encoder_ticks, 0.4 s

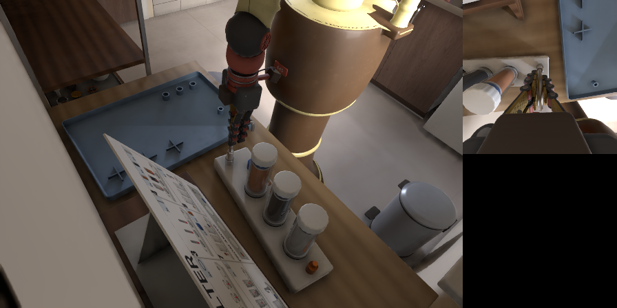R joints -20 22 40 93 0 25 27, 517 178 149, 0 0 -100, -12 -99 0, 9. Torso joints 379. Base. Camera 873 583 720, -42 -48 -77, -81 58 8
1821,2301,2500,3107,2051,2332,2351,9,379,0,0,2048

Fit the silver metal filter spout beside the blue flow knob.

1821,2299,2499,3107,2053,2330,2349,24,379,0,0,2048
